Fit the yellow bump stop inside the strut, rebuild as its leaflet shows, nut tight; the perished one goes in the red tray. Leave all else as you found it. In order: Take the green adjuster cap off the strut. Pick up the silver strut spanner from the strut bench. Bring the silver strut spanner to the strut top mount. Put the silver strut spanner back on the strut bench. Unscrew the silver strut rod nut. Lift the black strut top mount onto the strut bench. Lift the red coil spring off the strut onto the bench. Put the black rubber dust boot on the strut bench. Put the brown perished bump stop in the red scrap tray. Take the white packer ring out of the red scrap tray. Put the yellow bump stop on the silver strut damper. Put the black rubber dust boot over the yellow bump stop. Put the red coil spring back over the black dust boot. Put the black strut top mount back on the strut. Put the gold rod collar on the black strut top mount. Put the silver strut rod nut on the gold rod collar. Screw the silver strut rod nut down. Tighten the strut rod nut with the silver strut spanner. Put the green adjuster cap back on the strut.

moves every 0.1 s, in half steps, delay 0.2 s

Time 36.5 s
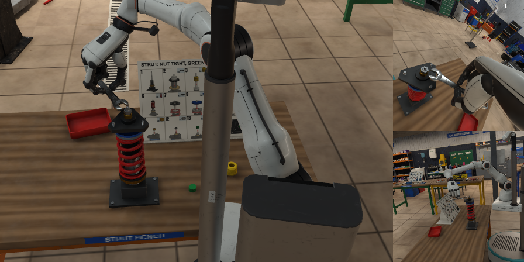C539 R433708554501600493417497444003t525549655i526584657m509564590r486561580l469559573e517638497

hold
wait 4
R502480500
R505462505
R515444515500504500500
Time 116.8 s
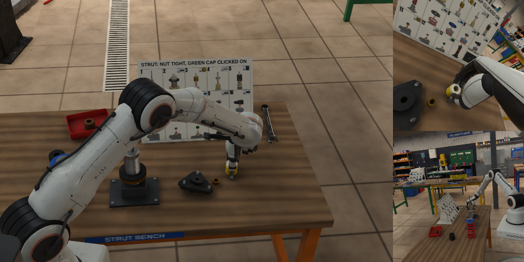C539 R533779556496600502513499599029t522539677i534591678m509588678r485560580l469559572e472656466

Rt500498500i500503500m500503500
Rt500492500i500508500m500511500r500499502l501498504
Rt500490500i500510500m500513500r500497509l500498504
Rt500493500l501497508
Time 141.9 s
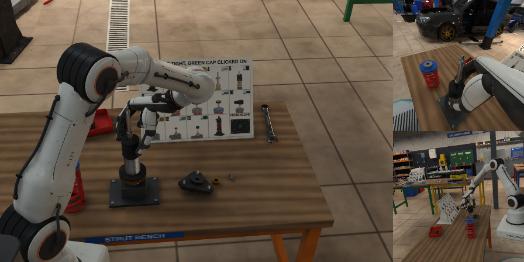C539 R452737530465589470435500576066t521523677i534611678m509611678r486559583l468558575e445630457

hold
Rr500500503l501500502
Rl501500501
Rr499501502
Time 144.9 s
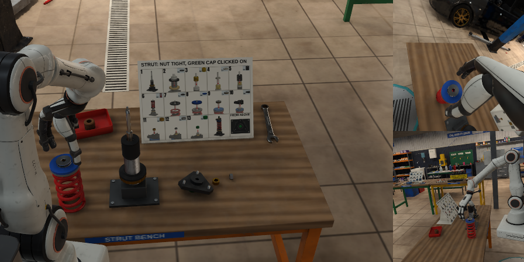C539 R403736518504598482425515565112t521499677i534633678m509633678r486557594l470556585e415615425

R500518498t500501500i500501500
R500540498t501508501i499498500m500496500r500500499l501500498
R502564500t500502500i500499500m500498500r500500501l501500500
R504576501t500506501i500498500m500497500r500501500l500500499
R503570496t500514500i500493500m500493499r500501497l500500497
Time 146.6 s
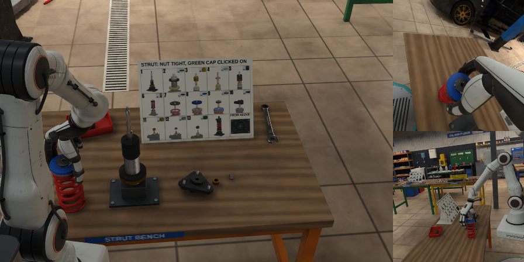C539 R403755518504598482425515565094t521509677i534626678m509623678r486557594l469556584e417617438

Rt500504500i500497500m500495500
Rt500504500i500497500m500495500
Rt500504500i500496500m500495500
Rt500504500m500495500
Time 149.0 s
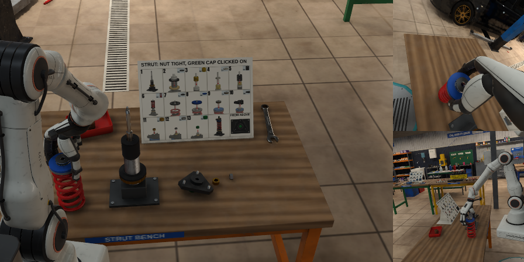C539 R403752518504598482425515565070t522521676i535612678m508612678r486559582l470559574e417616435

R502372498
R508380502
R511380506
R514378509
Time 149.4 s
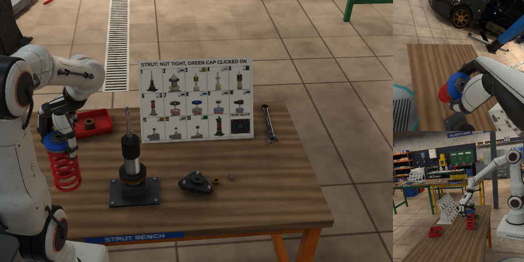C539 R403729517504599483425514565070t521521676i534613678m508613678r486560580l469559572e414614420

R516380510
R523384509
R527384508
R535384507
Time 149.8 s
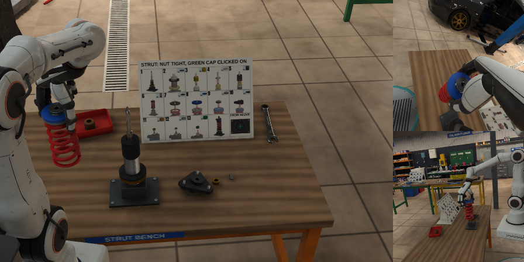C539 R406705519504598483425514565070t521522676i534613678m508613678r486560579l469559572e413614413

R543386509
R553390511
R560394515
R572404517
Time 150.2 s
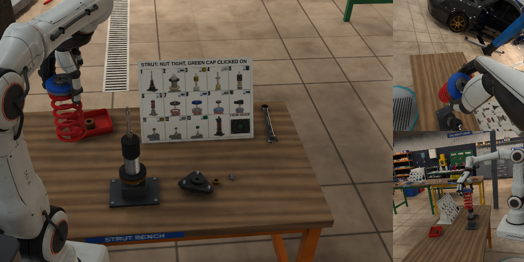C539 R413683521504598483425514565069t521522676i534613678m508613678r486560579l469559572e413614414

R580418519
R592434521
R599448523m501484496
R597478524
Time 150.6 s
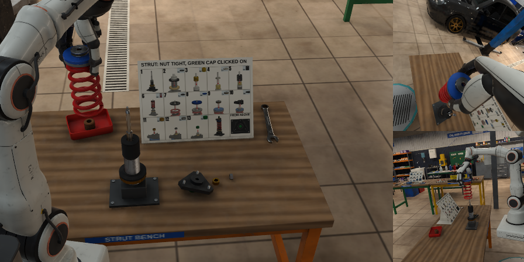C539 R427664524504598483425514565069t521522676i534613678m508613678r486560579l469559572e416614423

R587504522
R556524514
R525528505
R504516499
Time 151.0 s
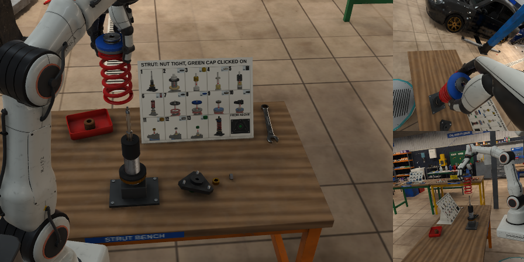C539 R448660529503598482425514565069t521522676i535612678m509613678r486560579l469559572e424617436

R498500498
hold
hold
R500510498t503527495i497483497
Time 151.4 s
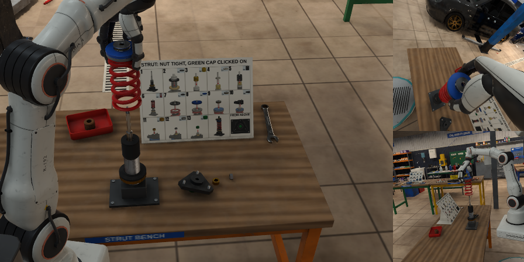C539 R451665530504598482425515565069t521522676i535612678m509613678r486560579l469559572e425617437

R500532498
R502556498498500500500
R501570496
R501586496
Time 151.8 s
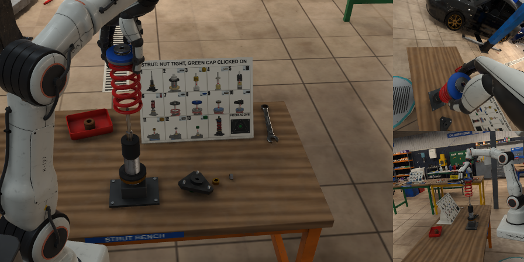C539 R451669530504598482425515565069t521522676i534612678m509612678r486560579l469559572e425617436

R502590498
R502588498t502528495i498485498m500485496
R501584496
R499566496502500500500
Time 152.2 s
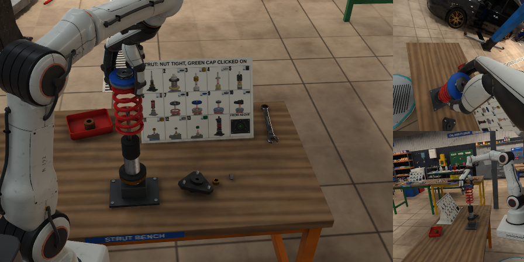C539 R452689530504598480425516564069t521522676i534612678m509612678r486560579l469559572e425617436

R498540498t502527495i499485498m500484497
R498516498
Rt502526495i499484498
R500490500
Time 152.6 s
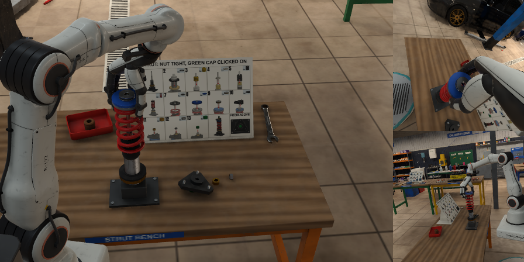C539 R452705530504598480425516565062t521526676i534610678m509610678r486561579l469559572e426617438

hold
hold
hold
R496496497
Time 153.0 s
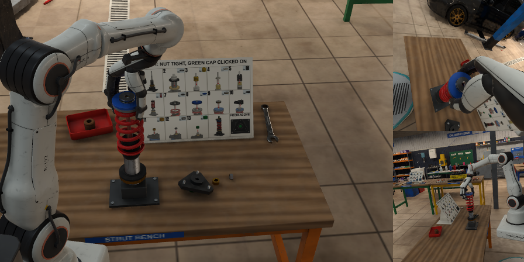C539 R452706530504598481425516565063t521526676i535610678m509611679r486561579l469559572e426617438

R496504497
R496508499
R496508499
R498510498
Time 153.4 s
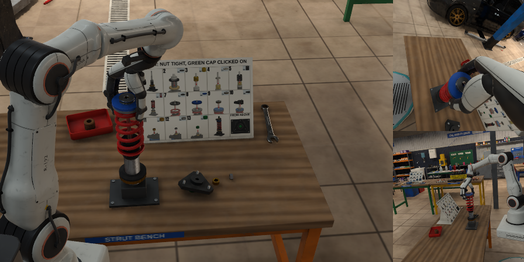C539 R452707530504598481425516565065t521525676i535611678m509611679r486561579l469559572e426617438

R499510496
R498508498
R498508498
R498504498
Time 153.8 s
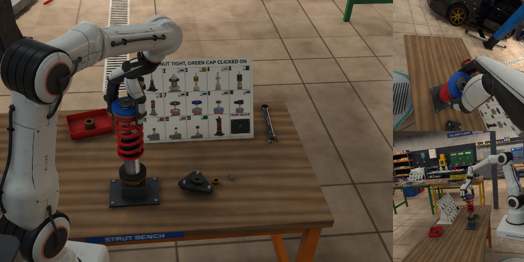C539 R451712530504598481425516565065t521524676i535611678m509611679r486561579l469559572e426618438

hold
Rt504529495i497483498m500484495
hold
hold
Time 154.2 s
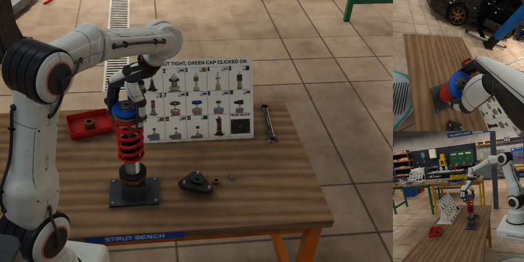C539 R451714530504598481425516565065t521524676i535611678m509611679r486561579l469559572e427618439

R498484500
R498480498
R500486498
R500494498
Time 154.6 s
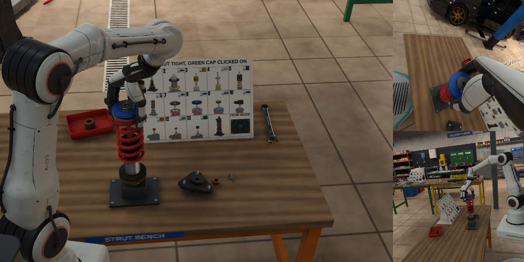C539 R451714530504598481425516565065t523524676i534611678m509611678r486561579l469559572e427618439

R500500498
R498500498
hold
hold
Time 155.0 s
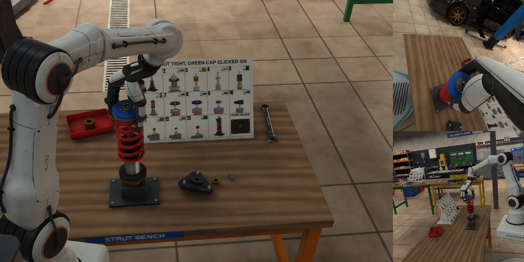C539 R451714530504598481425516565065t523524676i534611678m509611678r486561579l469559572e427618439

hold
hold
Rt501529494
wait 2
R498494500
R498500500
R498506500
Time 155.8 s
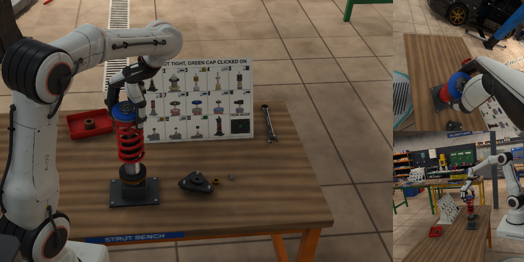C539 R451715529504598481425516565065t522524676i534611678m509611678r486561579l469559572e427618439

R498506500
hold
hold
hold
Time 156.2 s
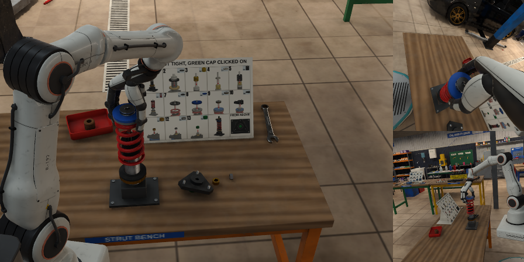C539 R451717530504598481425516565065t522524676i534611678m509610678r486561579l469559572e427618440

R498502498
R498514498
R498526498
R501532496
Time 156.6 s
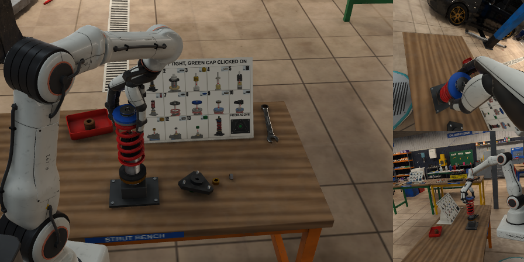C539 R451718529504598481425516565065t522524676i534611678m509611678r486561579l469559572e427618440

R501530496
R498524498
R498516498
R498512498
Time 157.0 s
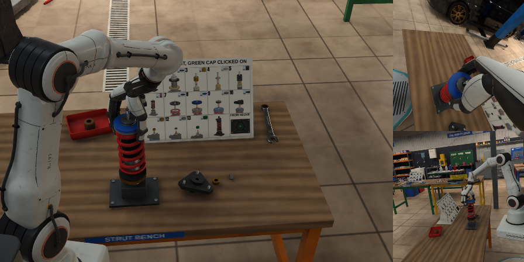C539 R452727529504598480425516564065t522524676i534611678m509611678r486561579l469559572e429619442

R498504498
hold
hold
R500492500
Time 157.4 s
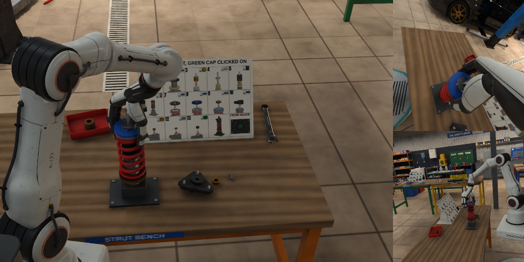C539 R451730529504598481425516565065t522525676i534611678m509610678r486561579l469559572e429619443

hold
hold
R498492498
hold
hold
R500492500
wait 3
R498498498500500500500t501517498i498490499m500490498
Rt500503500i500498500m500498500
Rt500499500i500501500m500501500
Rt500499500i500502500m500502500
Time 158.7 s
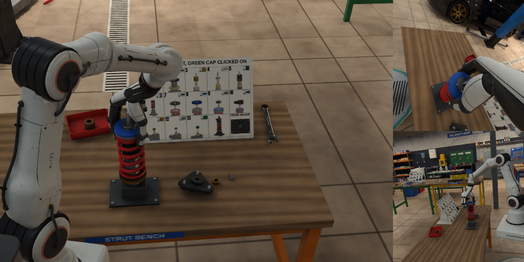C539 R451730529504598480425516565065t522524676i534611678m509610678r486561579l469559572e429619443

Rt500499500i500502500m500502500
Rt500499500i500502500m500502500
Rt500493500i500507500m500507499r500498503l500498503
Rt500486500i499511500m500513499r500499505l500498505
Rt500482500i499515500m500515499r500496507l501496506
Ri499511500m500512500r500498508l501498507
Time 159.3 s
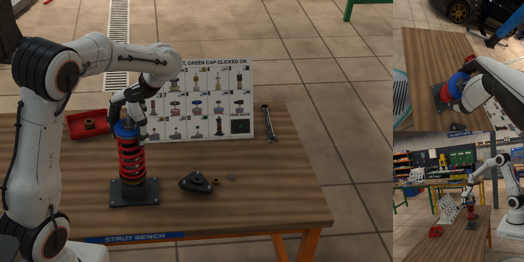C539 R451730529504598480425516565074t521520676i535616678m509615679r486560580l469559573e429619443

Rm500506500r500500506l500500505
Rr500500507l500501504
Rl501500503
Rr500500506l501500502
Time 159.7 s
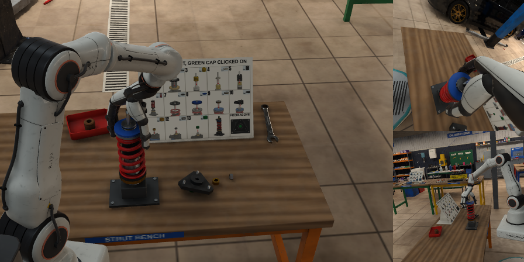C539 R451730529504598481425516565107t521502676i533631679m509631678r486557589l470555581e429619443

Rr500500505l501500502
Rr499500505l500500501
hold
R499498496
R499486496r500501502
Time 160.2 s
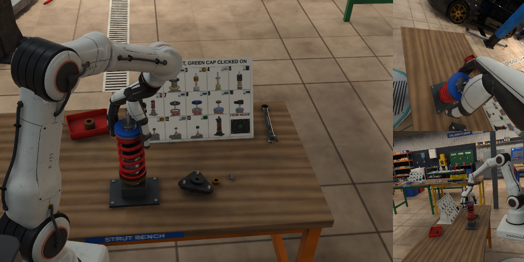C539 R451730529504598481425516565108t521502676i533631679m509631678r486557594l470556584e429619443

R498464498
R498432500r500500498
R504410499t500496500i500505499m500504500r500500497
R516404501500498502500t500495500m500505500
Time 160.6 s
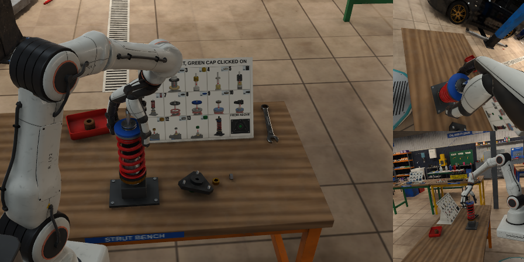C539 R451726529504598481425516565108t521502676i533631679m509631678r486557597l470556585e428619442

R540420506499498506500i500504500
R571460513498496510500
R598492518499496514500
R609516518497496514500
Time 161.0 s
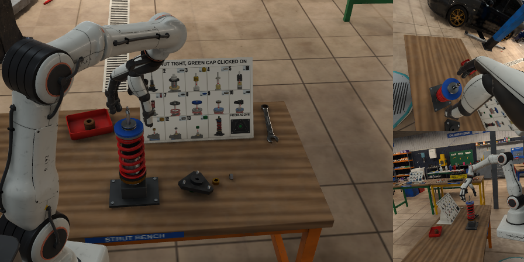C539 R455708530503598482424514564117t521497676i533636678m509636678r486557595l470556585e428618439

R605526518497494514500
R601538515500494512500
R594550511500496510500
R588564510498496508500
